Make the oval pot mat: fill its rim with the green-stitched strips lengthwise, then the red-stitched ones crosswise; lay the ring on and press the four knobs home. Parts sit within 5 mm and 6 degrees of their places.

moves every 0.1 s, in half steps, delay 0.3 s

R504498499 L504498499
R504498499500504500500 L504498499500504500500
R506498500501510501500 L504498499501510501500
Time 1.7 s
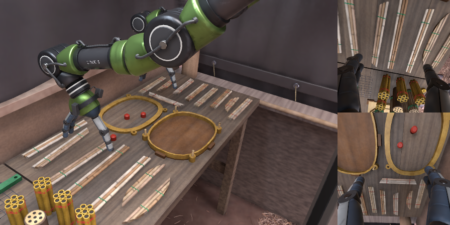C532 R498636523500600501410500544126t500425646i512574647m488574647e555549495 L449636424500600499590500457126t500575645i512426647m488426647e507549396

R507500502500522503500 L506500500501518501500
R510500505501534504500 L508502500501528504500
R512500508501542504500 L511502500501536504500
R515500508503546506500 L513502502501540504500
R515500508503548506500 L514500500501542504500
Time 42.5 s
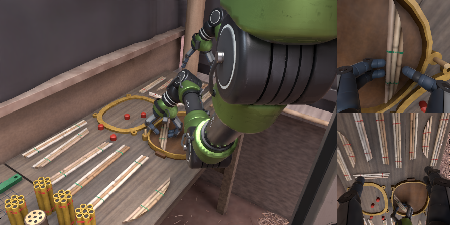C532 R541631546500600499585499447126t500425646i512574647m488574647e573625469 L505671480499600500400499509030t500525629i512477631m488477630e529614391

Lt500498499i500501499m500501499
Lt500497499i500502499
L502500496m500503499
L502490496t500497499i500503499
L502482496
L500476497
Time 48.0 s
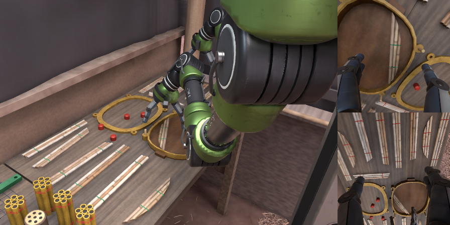C532 R541631546500600499585499447126t500425646i512574647m488574647e573625469 L505655480499600501401499511126t500574646i512427647m488427647e529614392

L500508497t500489500i500511500m500510500
L502510496t500490499i500511499m500510499
L502512496t500489500i500511500m500511500
L502510496t500489500i500512500m500511500
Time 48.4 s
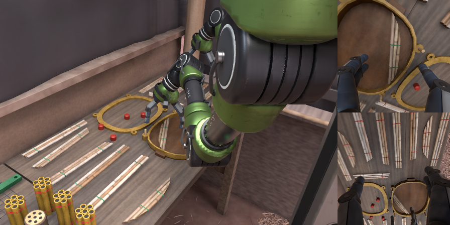C532 R541631546500600499585499447126t500425646i512574647m488574647e573625469 L505656480499600501401499511105t500562646i512440647m488439647e529614392

L501508499t500488500i500513500m500512500
L501506499t500489500i500512500m500512500
L501510499t500489500i500512500m500512500
L500514497t500488500i500512500m500512500
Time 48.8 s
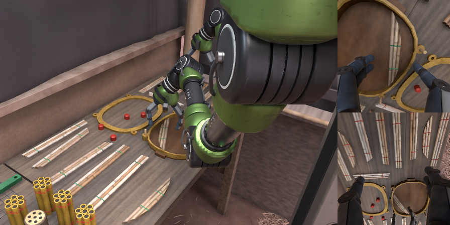C532 R541631546500600499585499447126t500425646i512574647m488574647e573625469 L505658479499600501401499511078t500548646i512454647m488452647e529614392

L500524497t500488500i500511500m500512500
L500530497t500498500i500501500m500502500
L500534497t500495498i500504499m500505499
L500532500t500499500i500501500m500501500
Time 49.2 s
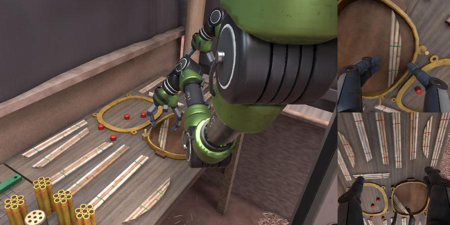C532 R541631546500600499585499447126t500425646i512574647m488574647e573625469 L505660480499600501401499511050t500534646i512468647m488466647e529614392

L501526499500500500500t500495499i500504499m500504499
L501518499t500495500i500504500m500504500
L501510499t500499500i500500501m500501500
Lt500497500i500502500m500503500
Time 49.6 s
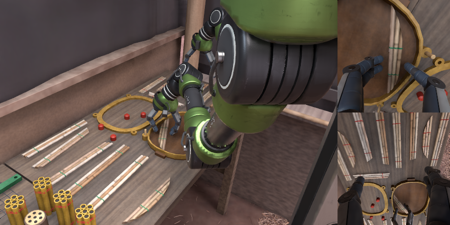C532 R541631546500600499585499447126t500425646i512574647m488574647e573625469 L505665480499600500401499511044t500531645i512471646m488469646e529614391

Lt500501500i500500501m500501500
Lt500497500i500502500m500502500
Lt500501500i500500501m500500501
Li500500499
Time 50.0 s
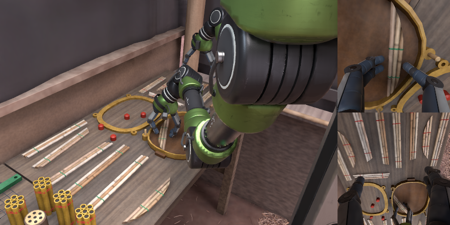C532 R541631546500600499585499447126t500425646i512574647m488574647e573625469 L505667480500600500401499511038t500527645i512473647m488472647e529614391

Li500499500
L500500497500500497500
Lt500497500i500504500m500505499
L500502497500500497500t500496501i500505500m500506500
Li500505500
Lt500496500i500505500m500505500
Lt500497500i500501500m500501500
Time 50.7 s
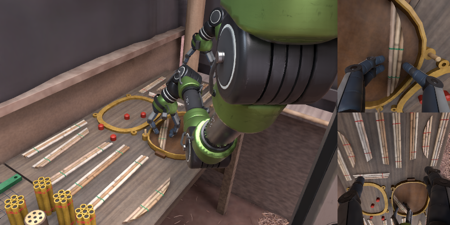C532 R541631546500600499585499447126t500425646i512574647m488574647e573625469 L505667480501600500401501511034t500527645i512475647m488475647e529614391

Lt500497499i500501499m500502499
Li500501500
hold
hold
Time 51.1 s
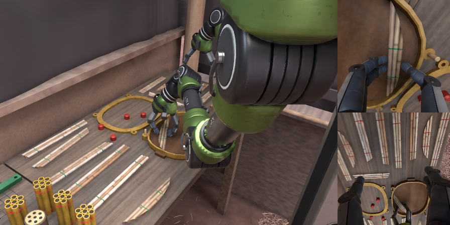C532 R541631546500600499585499447126t500425646i512574647m488574647e573625469 L505667480501600500401501511028t500524646i512478646m488479647e529614391

Lm500501500
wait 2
L502496496499502499500
L502490496499504499500
L503484500500510500500
L503478503500512500500
L504482504500512500500
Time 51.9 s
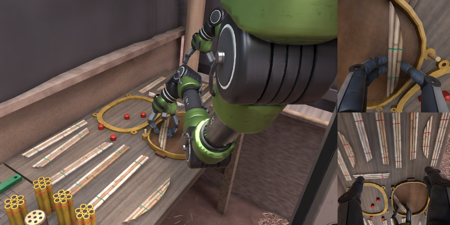C532 R541631546500600499585499447126t500425646i512574647m488574647e573625469 L505667480501600500401501512027t500524645i512479647m488480646e529614391

hold
hold
hold
hold
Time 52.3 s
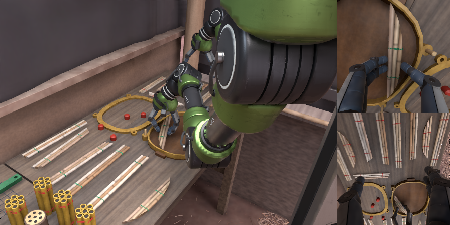C532 R541631546500600499585499447126t500425646i512574647m488574647e573625469 L506664480501600500402501517027t500524645i512479647m488479646e529614391

L500498500503504503500
L503498506505510506500
L504498513508520512500
L505496523511526517500
L505494528512532522500
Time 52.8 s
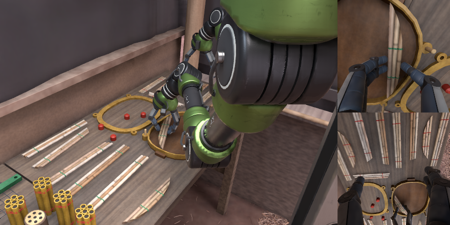C532 R541631546500600499585499447126t500425646i512574647m488574647e573625469 L506664481500600501402500520027t500524645i512479647m488479646e529614391

L507492531512534524500
L507492531512536524500
L507494531510534526500
L505494528509532524500
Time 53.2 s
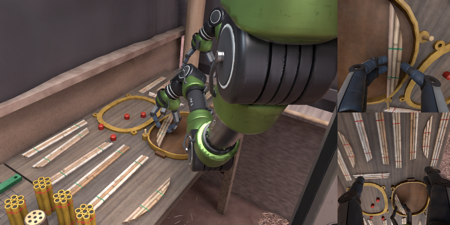C532 R541631546500600499585499447126t500425646i512574647m488574647e573625469 L506663485491599507407489534027t500524645i512479647m488479646e531616389

L505494526508528523500
L504496519506522519500
L504498513504516513500
L503500506503510509500
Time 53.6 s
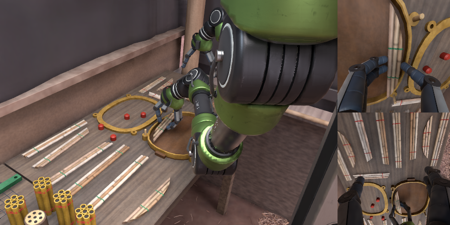C532 R541631546500600499585499447126t500425646i512574647m488574647e573625469 L506663490480597514416476549027t500524645i512479647m488479646e533617388

hold
hold
L501498499
hold
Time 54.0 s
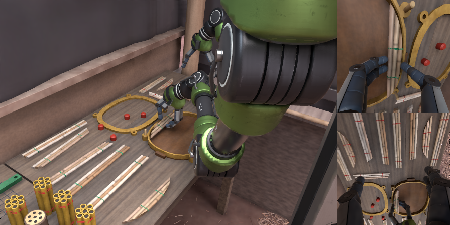C532 R541631546500600499585499447126t500425646i512574647m488574647e573625469 L507663492475595517422470554027t500524645i512479647m488479646e534617387

Lt500499500
Lt500498501i500501500
Lt500499500
L500498497i500502500m500501500
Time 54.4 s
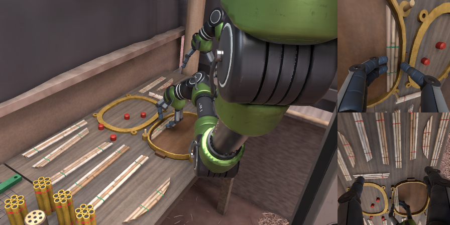C532 R541631546500600499585499447126t500425646i512574647m488574647e573625469 L507663493475595517422470555025t500522645i512479647m488480646e534617387

L499498499503498500500t500502500i500499500m500499500
L496498498506496503500t500505500i500495500m500495500
L496504498t500508500i500491500m500491500
L497512500i500492500
L496514501
L493508504
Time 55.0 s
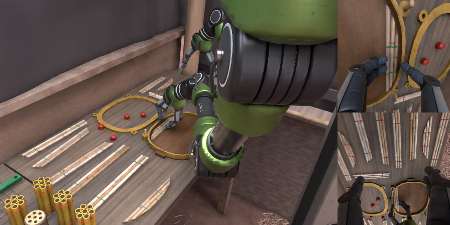C532 R541631546500600499585499447126t500425646i512574647m488574647e573625469 L506663493474595518421468553032t500526645i512476647m488476646e534617387

L488502505
L488498505
L490498504
hold
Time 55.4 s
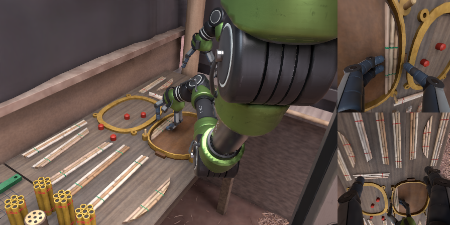C532 R541631546500600499585499447126t500425646i512574647m488574647e573625469 L505664494473595519421467552041t500530645i512471647m488472646e534617387

hold
hold
hold
L503488497
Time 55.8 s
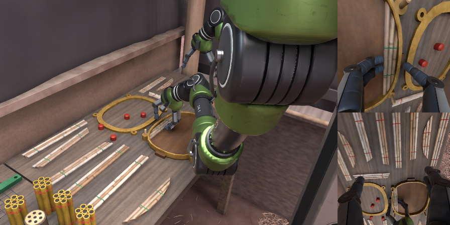C532 R541631546500600499585499447126t500425646i512574647m488574647e573625469 L504665494473595519421467552041t500530645i512471647m488471646e533616388

L506478495
L499470490496500496500
L489466483493500490500
L470458468485500481500
L452452454481500474500
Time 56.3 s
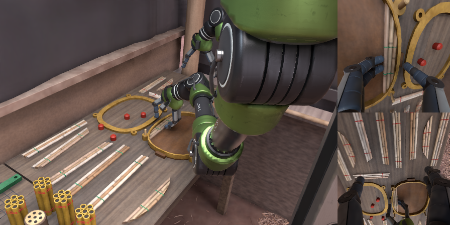C532 R541631546500600499585499447126t500425646i512574647m488574647e573625469 L504662494474595519421468553041t500530645i512471647m488471646e533617388

L434458438482500475500
L420472427487500480500
L412486421491502487500
L408496419493502490500
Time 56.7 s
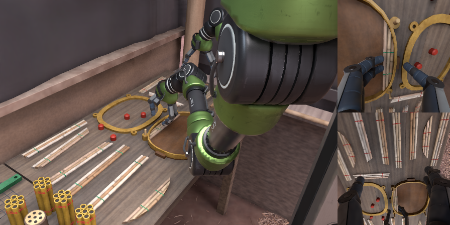C532 R541631546500600499585499447126t500425646i512574647m488574647e573625469 L498656488485598511418481554041t500530645i512471647m488471646e529617387

L408500419
L408504419496500496500
L408504419496500496500
L408504422496500496500
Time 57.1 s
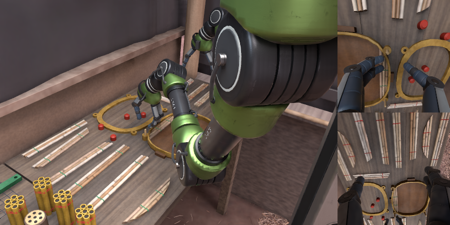C532 R541631546500600499585499447126t500425646i512574647m488574647e573625469 L485655476491599507418489556041t500530645i512471647m488471646e523620381

L407504420496502496500
L405504422496502496500
L405504422496502496500
L405504419497500494500
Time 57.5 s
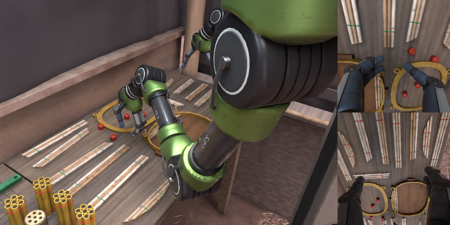C532 R541631546500600499585499447126t500425646i512574647m488574647e573625469 L470655464494600505418492556041t500530645i512471647m488471646e519622374

L405500419497500494500
L404500417497500494500
L407506420496502496500
L412518426
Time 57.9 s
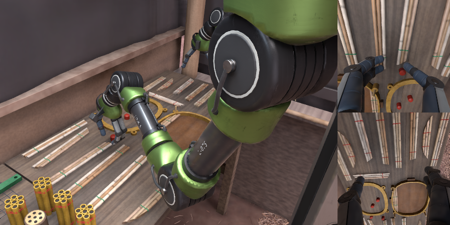C532 R541631546500600499585499447126t500425646i512574647m488574647e573625469 L455656452497600503418496557041t500530645i512471647m488471646e515623369

L434540444497500497500
L460558463499500499500
L481560480
L493550490
